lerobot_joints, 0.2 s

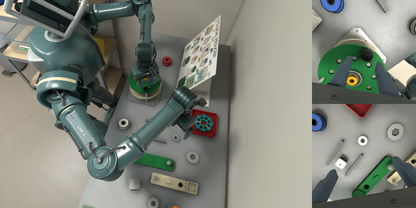R joints 102 60 -89 98 -83 101 6, 462 -320 181, 0 0 -100, 54 -84 0, 106. L joints 100 2 -89 97 100 -91 -158, 350 -81 151, 0 0 -100, -95 -30 0, 44. Torso joints 372. Base. Camera 330 -622 883, 7 50 -86, 100 -8 3
{"right_j1.pos": 101.5, "right_j2.pos": 59.7, "right_j3.pos": -88.6, "right_j4.pos": 97.6, "right_j5.pos": -82.8, "right_j6.pos": 100.7, "right_j7.pos": 6.1, "right_grip.pos": 96, "left_j1.pos": 100.2, "left_j2.pos": 2.0, "left_j3.pos": -88.5, "left_j4.pos": 96.7, "left_j5.pos": 100.2, "left_j6.pos": -90.6, "left_j7.pos": -157.6, "left_grip.pos": 40, "t1.pos": 372.1, "forward.pos": 0.0, "left.pos": 0.0, "turn_left.pos": 0.0}

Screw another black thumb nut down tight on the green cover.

{"right_j1.pos": 101.6, "right_j2.pos": 59.8, "right_j3.pos": -88.6, "right_j4.pos": 97.6, "right_j5.pos": -82.7, "right_j6.pos": 100.7, "right_j7.pos": 6.1, "right_grip.pos": 96, "left_j1.pos": 100.3, "left_j2.pos": 8.7, "left_j3.pos": -88.5, "left_j4.pos": 102.8, "left_j5.pos": 100.4, "left_j6.pos": -90.9, "left_j7.pos": -149.2, "left_grip.pos": 40, "t1.pos": 371.9, "forward.pos": -0.1, "left.pos": -0.1, "turn_left.pos": 0.0}
